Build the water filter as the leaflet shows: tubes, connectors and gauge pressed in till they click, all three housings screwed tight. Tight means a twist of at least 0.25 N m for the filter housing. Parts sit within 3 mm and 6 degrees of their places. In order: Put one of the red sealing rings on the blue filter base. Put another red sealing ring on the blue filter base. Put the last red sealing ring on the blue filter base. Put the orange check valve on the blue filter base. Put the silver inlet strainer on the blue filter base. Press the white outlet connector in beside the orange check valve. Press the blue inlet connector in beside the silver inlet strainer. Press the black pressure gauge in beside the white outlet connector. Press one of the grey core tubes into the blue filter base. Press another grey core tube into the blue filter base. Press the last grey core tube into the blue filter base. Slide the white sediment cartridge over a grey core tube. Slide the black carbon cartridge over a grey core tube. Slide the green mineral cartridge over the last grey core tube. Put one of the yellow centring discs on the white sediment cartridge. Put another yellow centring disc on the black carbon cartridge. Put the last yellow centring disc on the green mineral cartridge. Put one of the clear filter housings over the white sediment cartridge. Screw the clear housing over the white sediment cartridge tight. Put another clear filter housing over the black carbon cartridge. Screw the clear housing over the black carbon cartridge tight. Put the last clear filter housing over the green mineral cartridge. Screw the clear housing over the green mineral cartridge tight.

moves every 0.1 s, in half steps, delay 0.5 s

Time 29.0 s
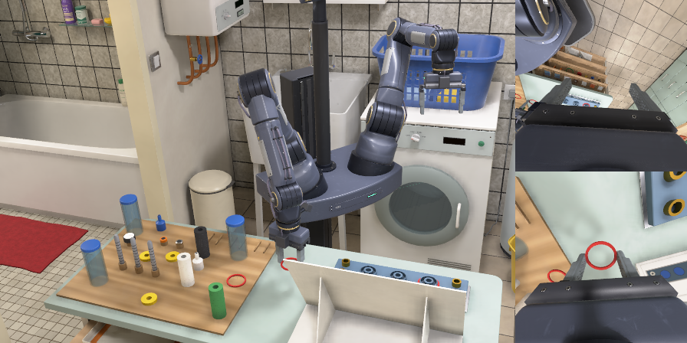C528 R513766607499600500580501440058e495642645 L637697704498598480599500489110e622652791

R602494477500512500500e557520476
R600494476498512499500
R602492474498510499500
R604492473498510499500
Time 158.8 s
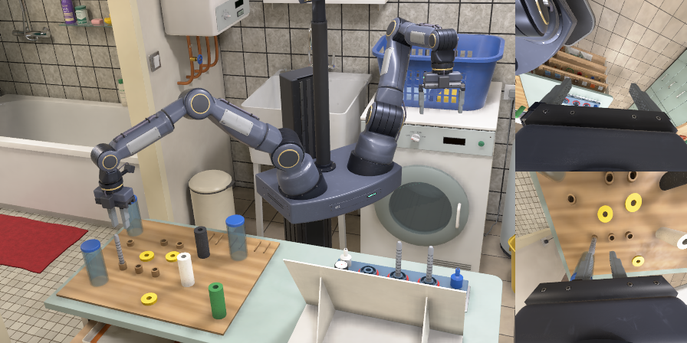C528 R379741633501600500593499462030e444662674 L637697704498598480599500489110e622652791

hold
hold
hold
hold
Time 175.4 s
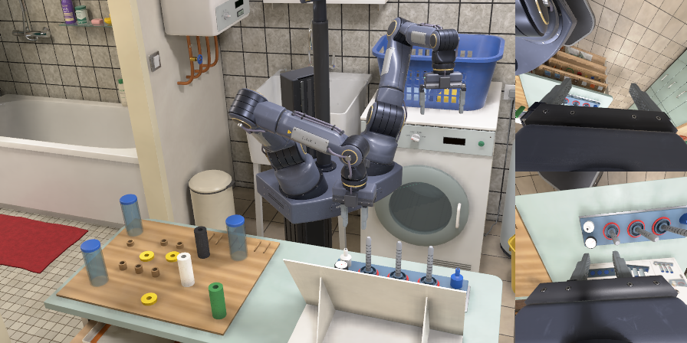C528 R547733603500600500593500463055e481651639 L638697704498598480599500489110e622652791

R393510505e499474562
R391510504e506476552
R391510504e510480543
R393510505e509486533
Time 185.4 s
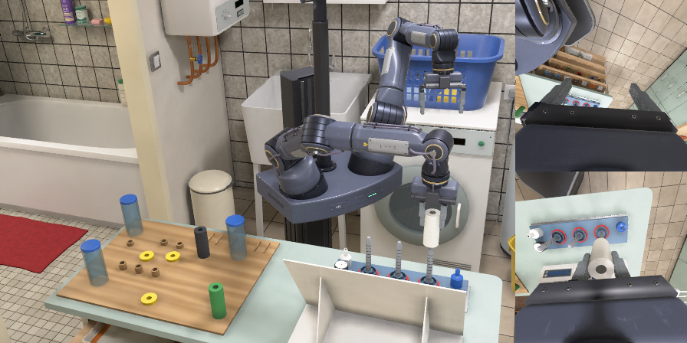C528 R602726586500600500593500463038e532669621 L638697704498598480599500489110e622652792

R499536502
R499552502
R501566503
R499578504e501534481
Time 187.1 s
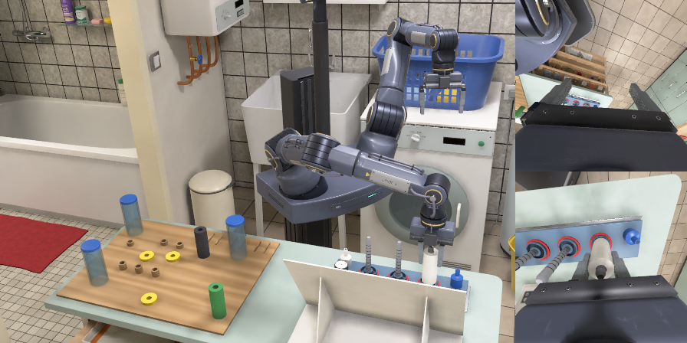C528 R603757586500600500593500463038e532680616 L637697704498598480599500489110e622652792

hold
hold
hold
R497482501
R497462501
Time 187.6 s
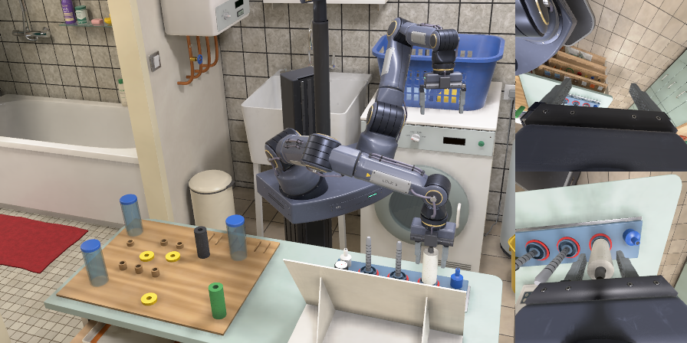C528 R603757586500600500593500463056e533681615 L638697704498598480599500489110e622652792

R497434501
R496408502e494468513
R483400508e481462514
R465402513e467454517
R437426523
R412446530
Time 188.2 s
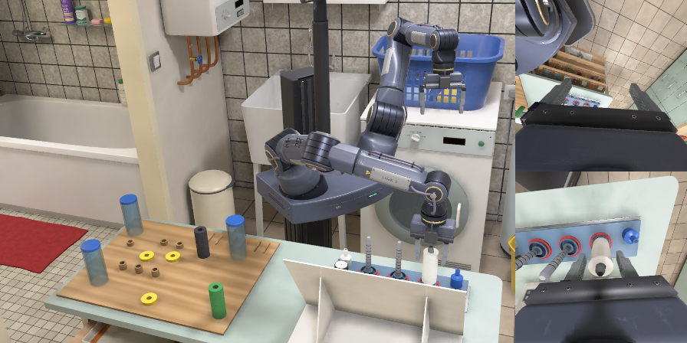C528 R603754586500600500593500463056e532679616 L638697704498598480599500489110e622652792

R397470535
R393486537
R392498539e402462538
R394506540e408466544
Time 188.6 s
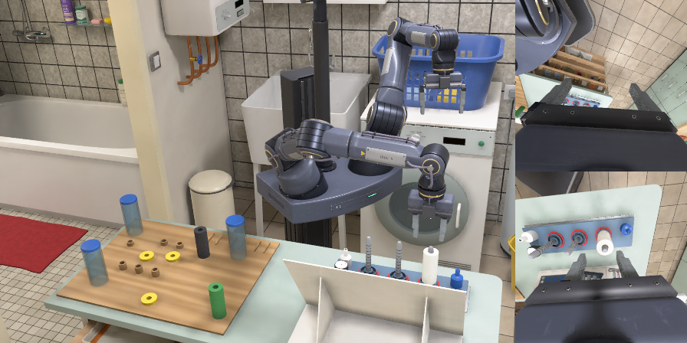C528 R598731588500600500593500463056e524667621 L638697704498598480599500489110e622652792

R394510540e416464554
R393508542e422460566
R397506539
R398504538
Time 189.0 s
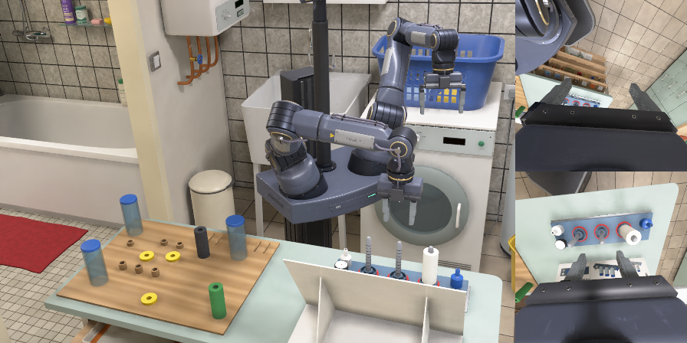C528 R576725595500600499593500463056e502656628 L638697704498598480599500489110e622652791

R395504538
R395504538
R397504539
R397504539
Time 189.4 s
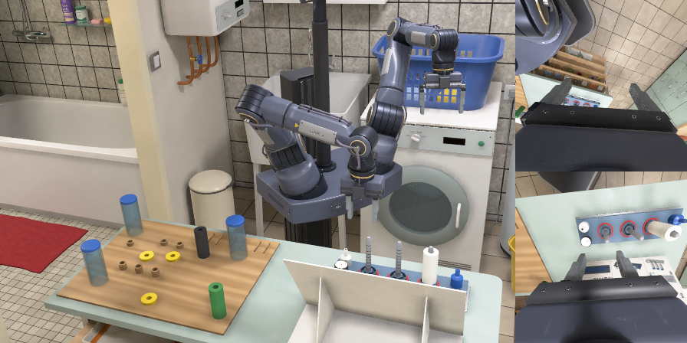C528 R555727603500600499593500463056e488649638 L637697704498598480599500489110e622652791

R396502541
R397500539
R400502539
R395506538
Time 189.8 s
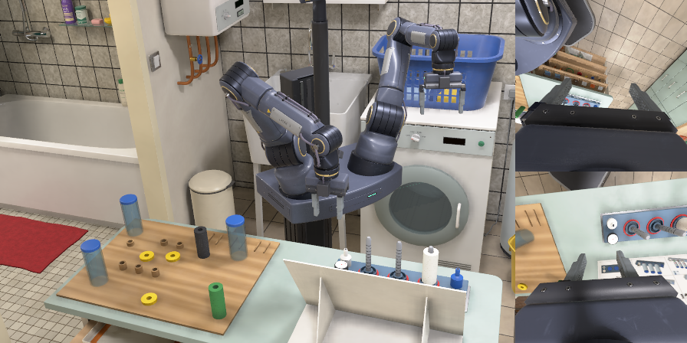C528 R533728611500600499593500463056e479640660 L637697704498598480599500489110e622652791

R397508535
R396508534
R392506539
R394504540
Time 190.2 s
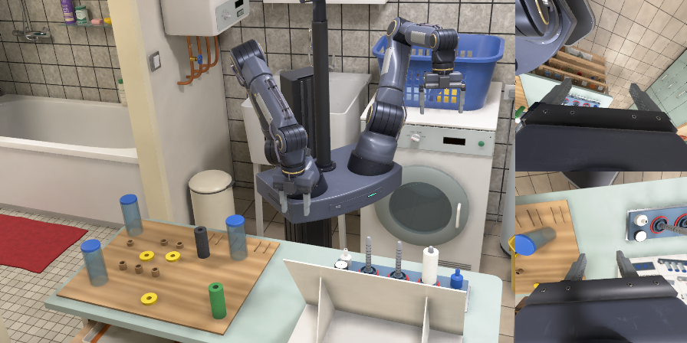C528 R507729620500600499593500463056e490630687 L637697704498598480599500489110e622652791

R395506538
R395508535
R398512533
R398522533
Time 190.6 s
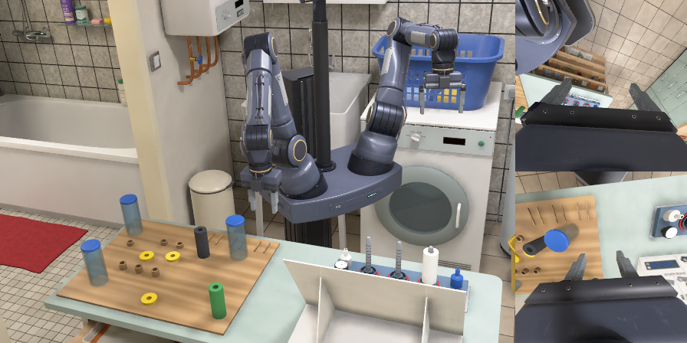C528 R485731628501600499593499463056e496629693 L637697704498598480599500489110e622652791

R401536533
R411550532
R434564523
R458570513
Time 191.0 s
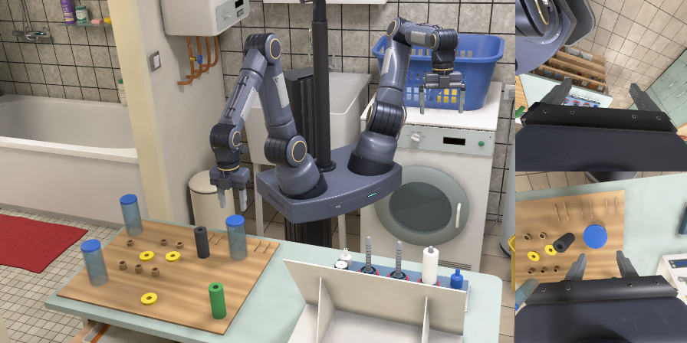C528 R464732635501600499593499463056e496629691 L637697704498598480599500489110e622652791

R479558506
R494538501
R502518501
R502508501
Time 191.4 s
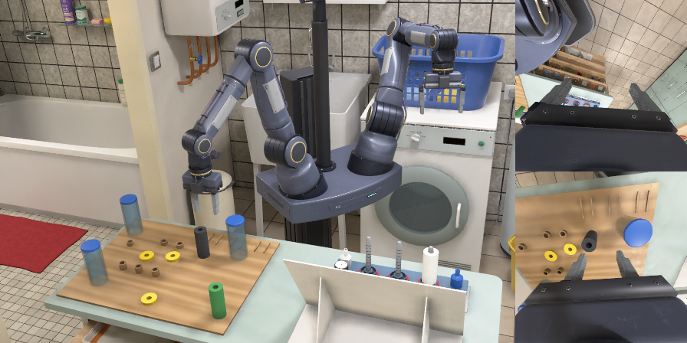C528 R443740643501600500593499463056e489631682 L637697704498598480599500489110e622652791

R502504501
hold
hold
hold
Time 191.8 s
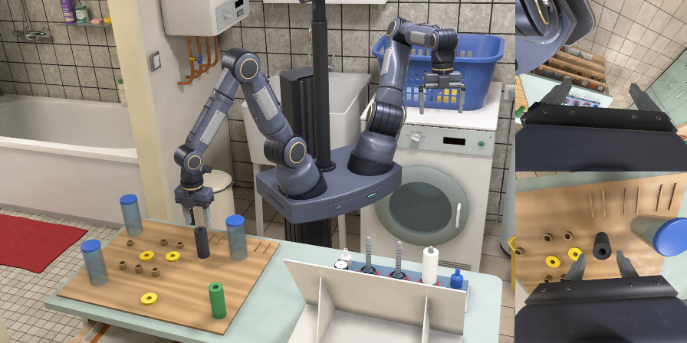C528 R437752644500600500593500463056e480635674 L637697704498598480599500489110e622652791

R500498500
hold
R503498499
hold
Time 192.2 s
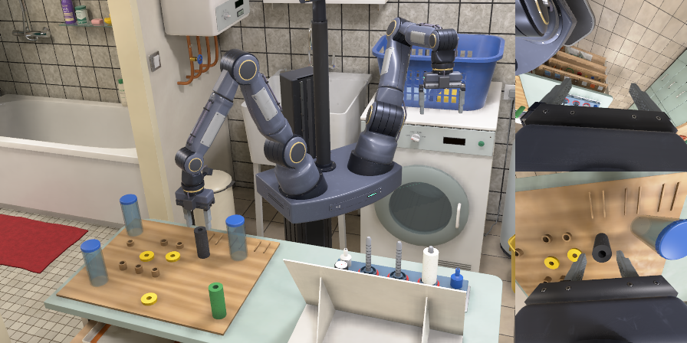C528 R438753645500600500593500463056e480635673 L637697704498598480599500489110e622652791

R501500498
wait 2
R502512501
R501526503
R501544503
R499552502e462522477
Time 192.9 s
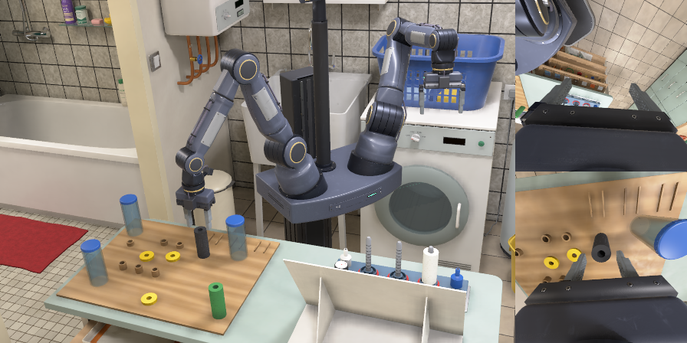C528 R438753644500600500593500463056e480635673 L637697704498598480599500489110e622652791

R500546500e466522482
R502530501
R502512501500500500500
hold
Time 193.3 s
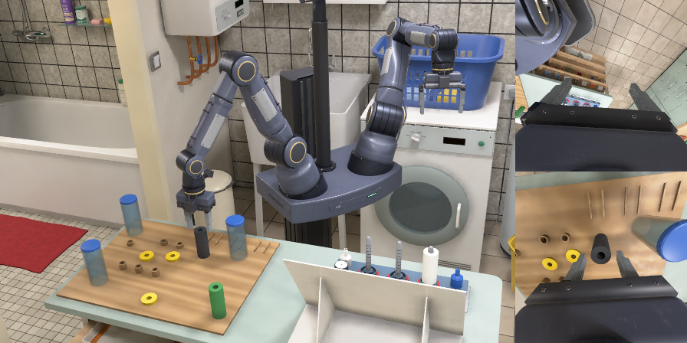C528 R438756644500600500593500463056e478636672 L637697704498598480599500489110e622652791

hold
hold
R500500500500500500474
hold
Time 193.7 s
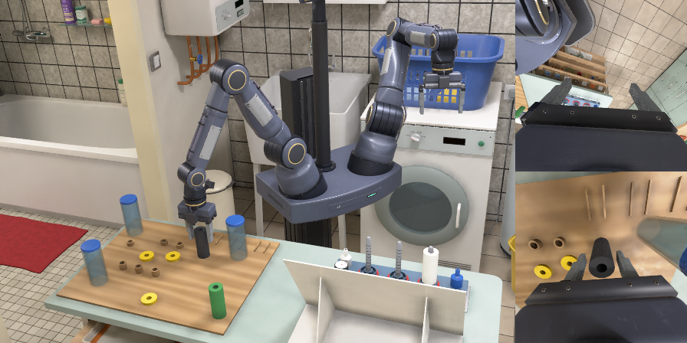C528 R438766645500600500593500463056e472640667 L637697704498598480599500489110e622652791

hold
R502498501
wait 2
R500490500
R500476500
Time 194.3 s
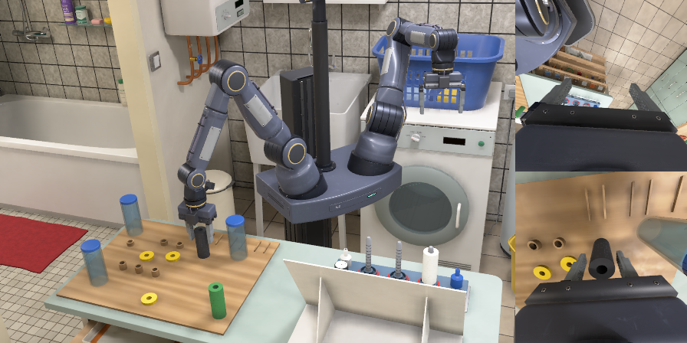C528 R438766645500600500593500463042e471641667 L637697704498598480599500489110e622652791

R503450499
R506420499
R511398498
R521390494
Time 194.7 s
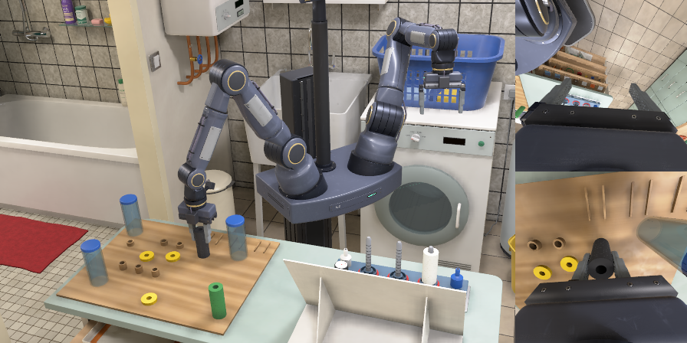C528 R438766645500600500593500463038e471640667 L637697704498598480599500489110e622652791

R533392491
R545398487
R557412480
R571428473
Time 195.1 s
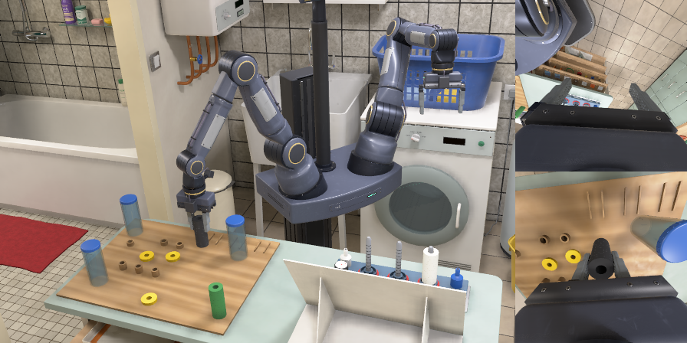C528 R439753644500600500593500463038e478636673 L637697704498598480599500489110e622652791

R586446468
R597466466e529498532
R603482461e520500521
R604492459
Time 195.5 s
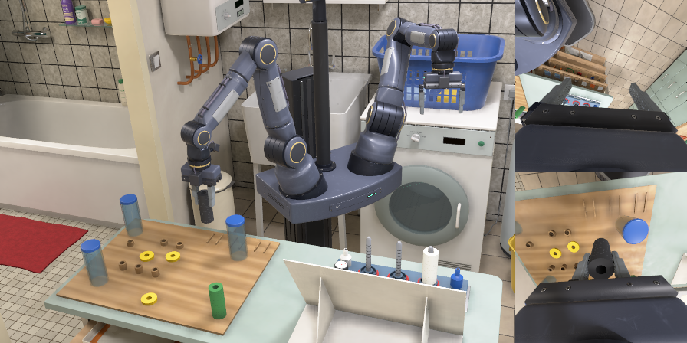C528 R449728641500600500593500463038e496629689 L637697705498598480599500489110e622652791

R607498458
R605500462
R607500463
R604500463
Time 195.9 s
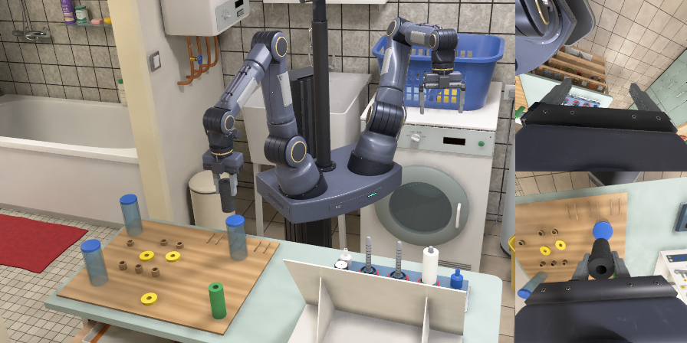C528 R466719635499600500593501463038e502628696 L637697705498598480599500489110e622652791

R605500462
R609500460
R605500462
R604500463
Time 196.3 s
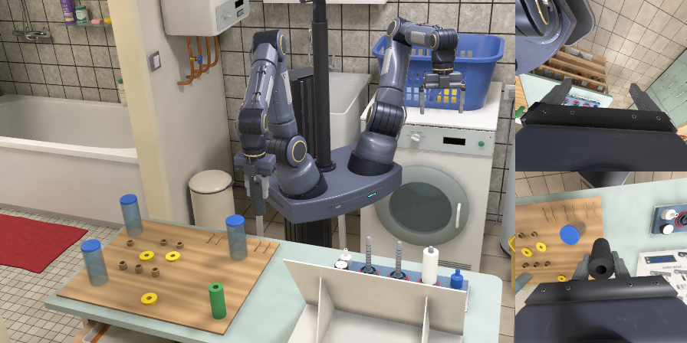C528 R489719627499600500593501463038e501629697 L637697704498598480599500489110e622652791

R604500463
R602500462
R605500462e475568351
R608498461e516564364
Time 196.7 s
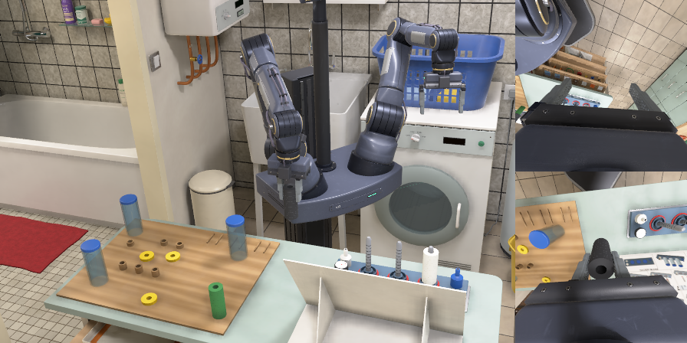C528 R515719618499600500593501463038e489630685 L637697704498598480599500489110e622652791

R607498463e547554387
R607498466e565544406
R606498467e578540420
R607500466e589540432
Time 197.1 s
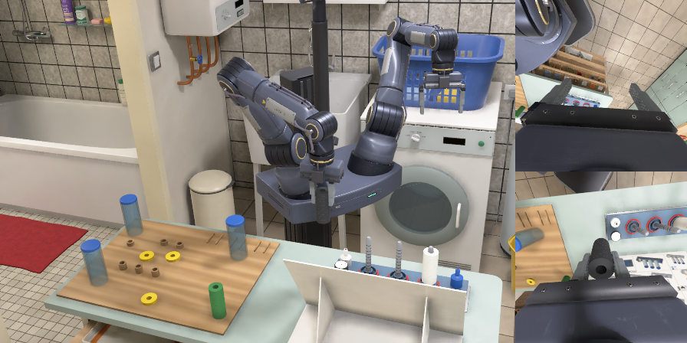C528 R535719611500600500593500463038e477639663 L637697704498598480599500489110e622652791

R600506466e589540446
R593516468e588540455
R566524477e563532470
R532528488
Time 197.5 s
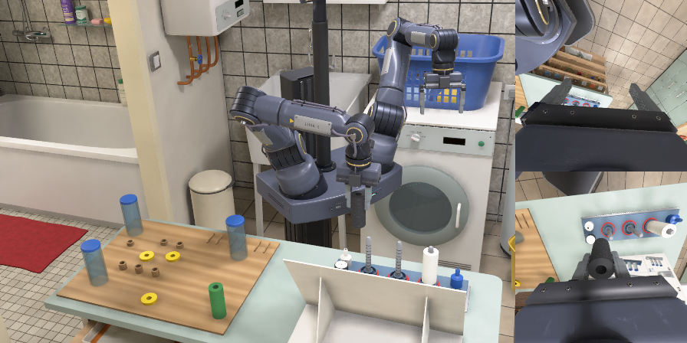C528 R559718602500600501593501463038e486651637 L637697704498598480599500489110e622652791

R507522497
R496510502
R496504502
hold
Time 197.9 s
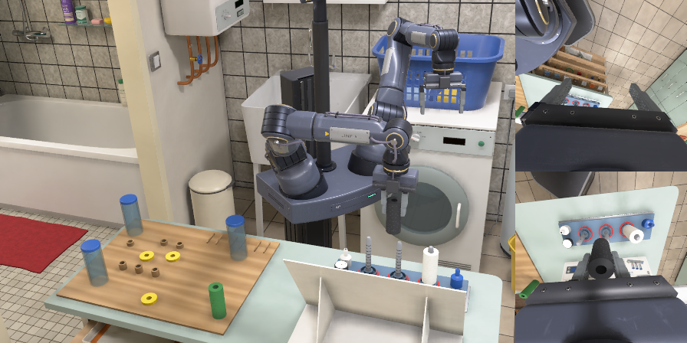C528 R581721595499600501593501463038e506661624 L638697704498598480599500489110e622652791

hold
R497498501
hold
hold
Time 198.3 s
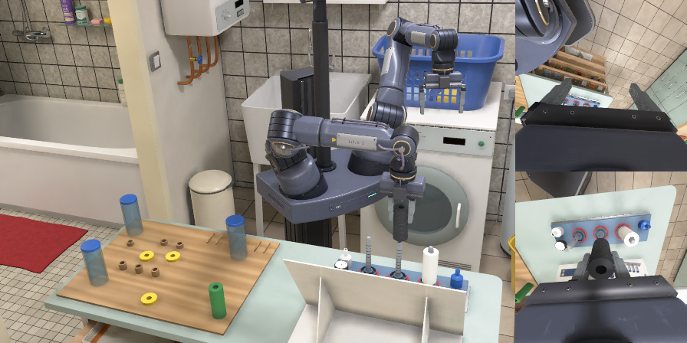C528 R583725594500600500593500463038e510663621 L637697704498598480599500489110e622652792

hold
R496498502
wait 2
R498498503
hold
R499500502
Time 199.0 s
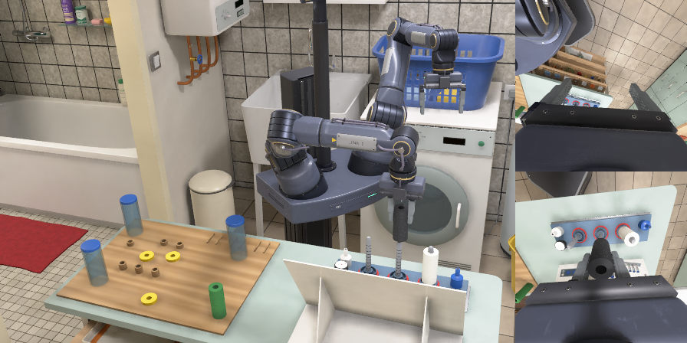C528 R583726594500600500593500463038e510663621 L638697704498598480599500489110e622652791

R499508502
R497518501
R497528501
R497536501
R497552501e498522484
R496568502e498530482
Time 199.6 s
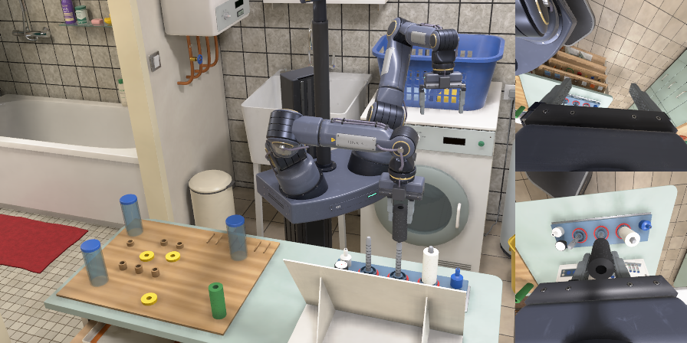C528 R583726594500600500593500463038e509664621 L638697704498598480599500489110e622652791

R499580502e502532482
R501578503e505532482
R499562502
R497548501
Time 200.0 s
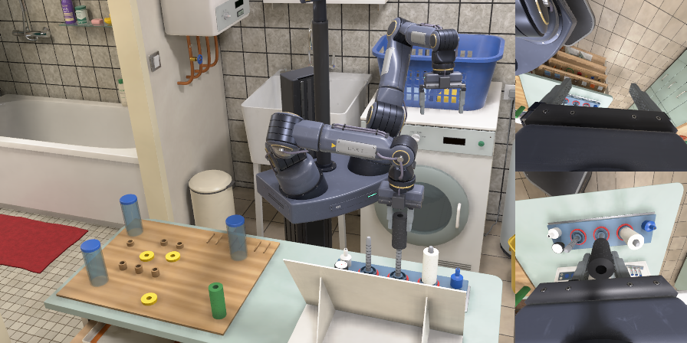C528 R583735594500600500593500463038e509667619 L638697704498598480599500489110e622652791

R497532501
R497522501
R499510502
hold
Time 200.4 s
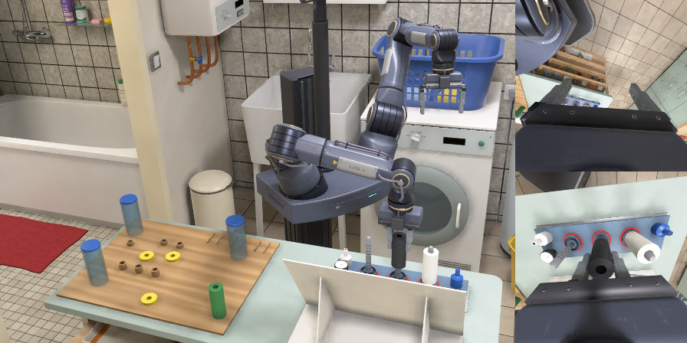C528 R583752594500600500593500463038e510673615 L638697704498598480599500489110e622652791

hold
hold
R499500502500500500518
hold
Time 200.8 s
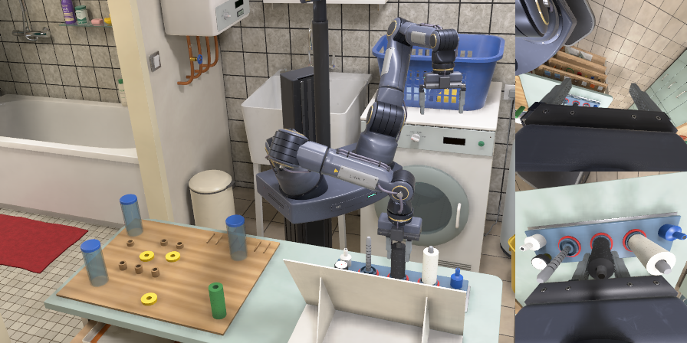C528 R583757594500600500593500463038e510675614 L638697704498598480599500489110e622652792

hold
hold
hold
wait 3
R498484499
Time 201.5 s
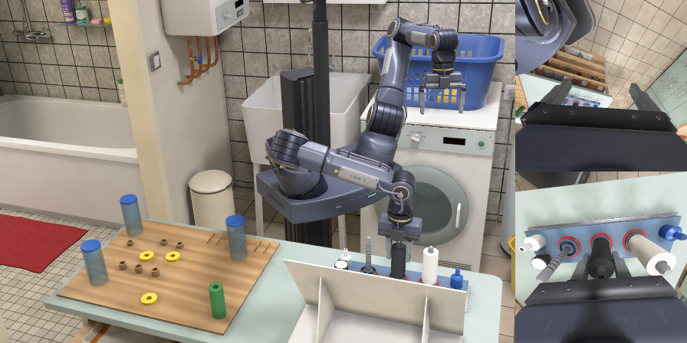C528 R583757594500600500593500463048e511675614 L638697704498598480599500489110e622652791

R498466499
R498438503e492478512
R495416504e489470517
R480412501e479464520
R463422497
R433450492
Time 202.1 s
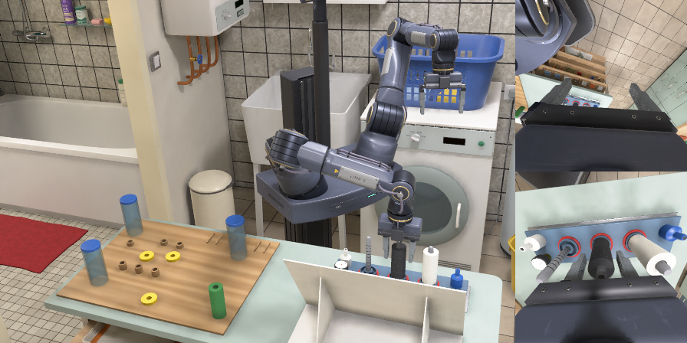C528 R583756594500600500593500463056e511675615 L638697704498598480599500489110e622652791

R408474487
R393490484e420482530
R390502484e421488532
R395512485e428488532
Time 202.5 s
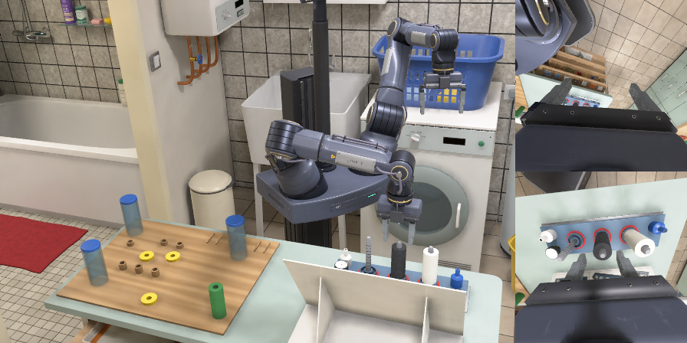C528 R580738594500600500593500463056e505666620 L638697704498598480599500489110e622652792

R396514483e436488534
R397514484e442490536
R396512486e446492538
R396510486e450492539
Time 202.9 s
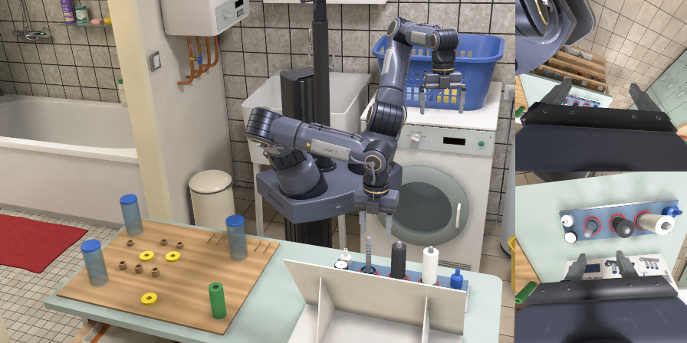C528 R560733590500600500593500463056e489661626 L637697704498598480599500489110e622652791

R394510487e454492539
R396508486e459494535
R397510484e464498532
R393512484e466502530
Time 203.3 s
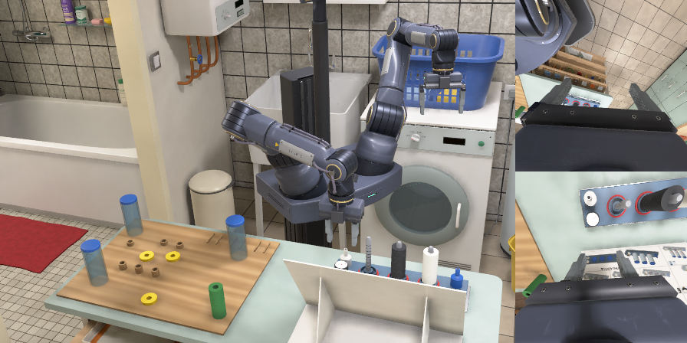C528 R540736587500600500593500463056e478659632 L637697704498598480599500489110e622652791

R394514487e468506527
R393514484e468508522
R399514483e471512514
R397514484e472516513
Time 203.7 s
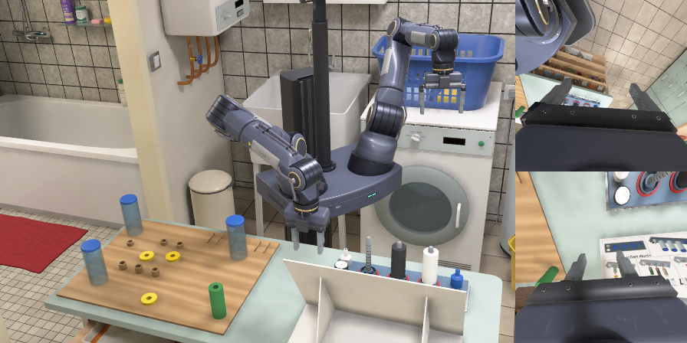C528 R517738583500600500593500463056e468658641 L637697704498598480599500489110e622652791

R395514485e473520511
R394514487e473524508
R398514487e472526506
R411522489e475530498
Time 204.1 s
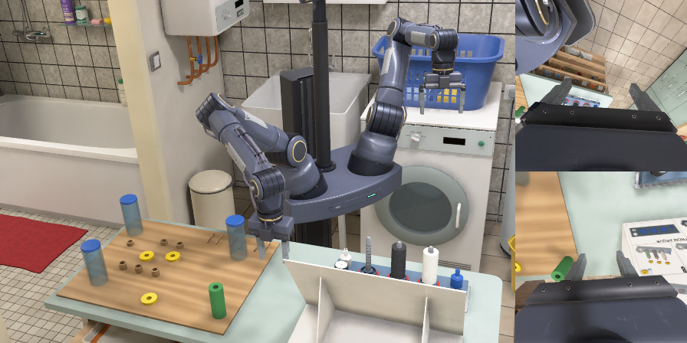C528 R491742579500600500593500463056e459660647 L637697704498598480599500489110e622652791

R427532490
R458534494
R489524498
R500514500
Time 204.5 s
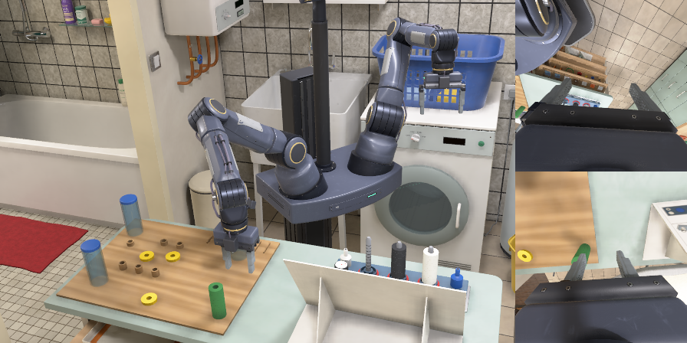C528 R470745576500600500593500463056e454664649 L637697704498598480599500489110e622652791

R502506501
hold
hold
R502498501
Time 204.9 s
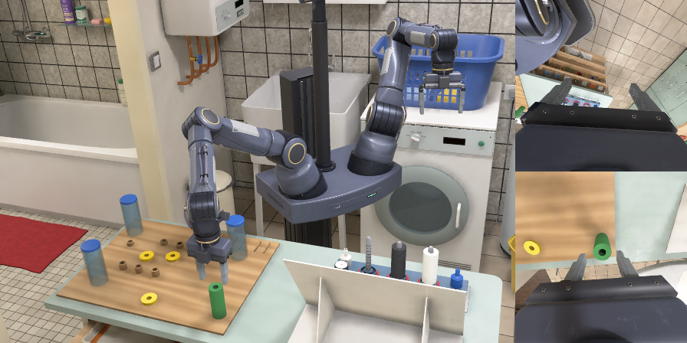C528 R454752573500600500593500463056e449670648 L637697704498598480599500489110e622652791

hold
R503498502
R504498501
hold
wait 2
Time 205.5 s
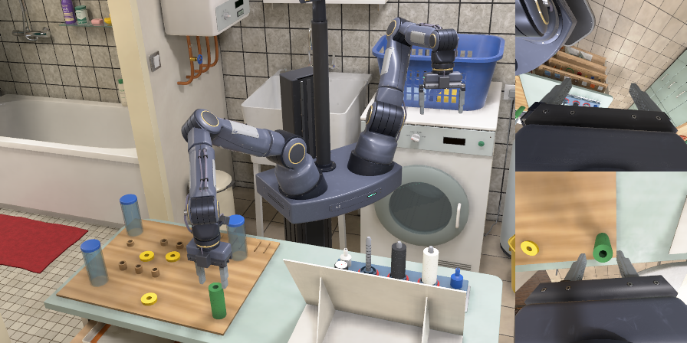C528 R455754573500600500593500463056e449671647 L637697704498598480599500489110e622652791

R501512503
R503526502
R503540502
R502550501
R501544503e489528491
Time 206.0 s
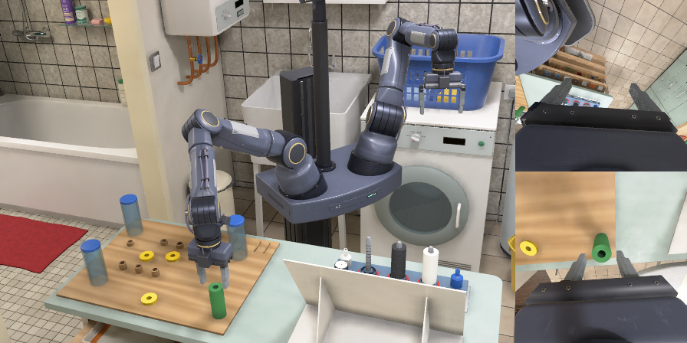C528 R455754573500600500593500463056e450671647 L637697704498598480599500489110e622652791

R500526500
R499510502
hold
hold
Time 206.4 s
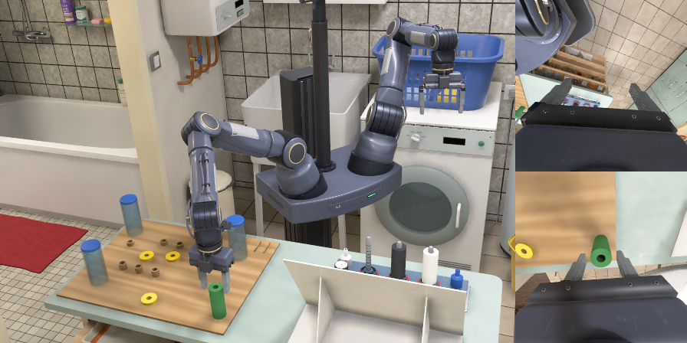C528 R455761573500600500593500463056e449674645 L637697704498598480599500489110e622652791

hold
hold
R502498501500500500474
hold
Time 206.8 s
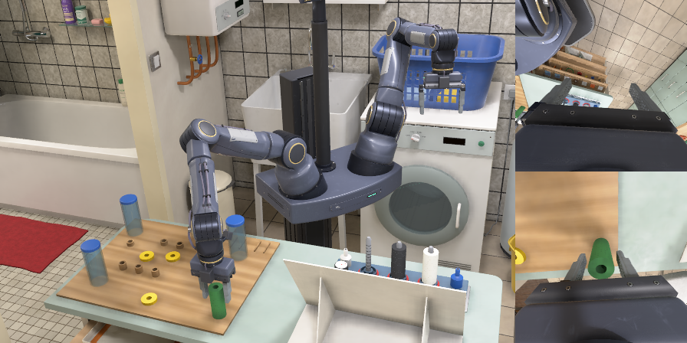C528 R455766573500600500593500463056e447677645 L637697704498598480599500489110e622652791

hold
hold
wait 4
R501496503
R502482501
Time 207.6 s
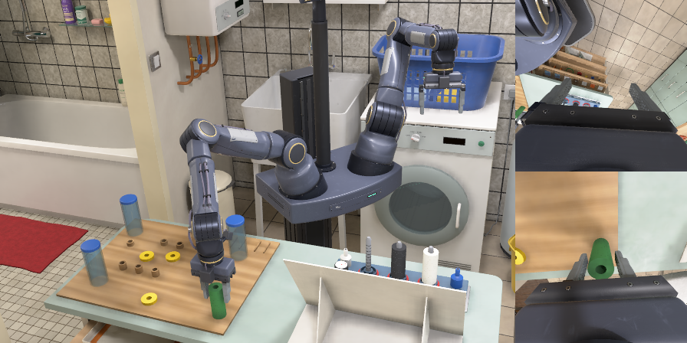C528 R455766573500600500593500463039e448677644 L637697704498598480599500489110e622652791

R508466503
R535450512
R567440523
R588444527e526450515
R599452528e527458511
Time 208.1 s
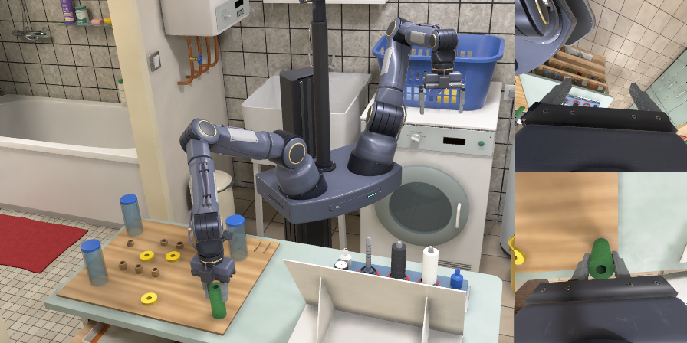C528 R455765573500600500593500463039e448676645 L637697704498598480599500489110e622652791

R601460529e530462506
R602460527e532464502
R602460527e532468499
R602462527e531474497
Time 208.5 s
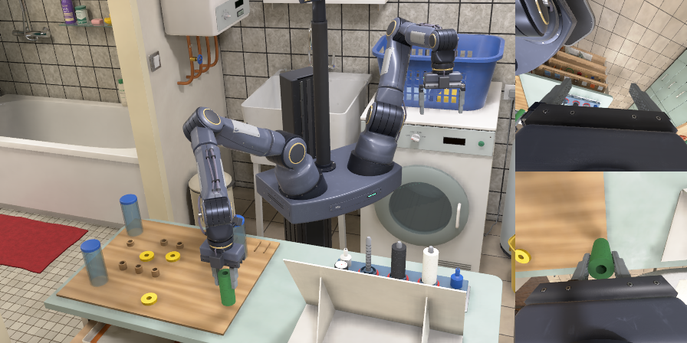C528 R468754577500600500593500463039e452666648 L637697704498598480599500489110e622652791

R599462528e531478494
R596462528e530480491
R599462528e532484488
R602462527e534488484
